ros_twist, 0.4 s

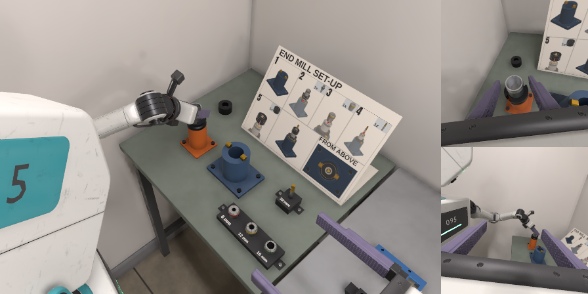R 384 -98 417, -10 99 -7, 100 10 -1, 128. L 552 471 161, 65 37 -67, 49 -87 -1, 66. Camera 169 -229 918, 36 54 -76, 82 -57 -1

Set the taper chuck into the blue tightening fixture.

right_twist: {linear: {x: 0.000, y: 0.000, z: 0.000}, angular: {x: 0.00, y: 0.00, z: 0.00}}
right_gripper: {position: 0.128}
left_twist: {linear: {x: 0.017, y: 0.009, z: -0.025}, angular: {x: -0.01, y: -0.01, z: 0.00}}
left_gripper: {position: 0.066}
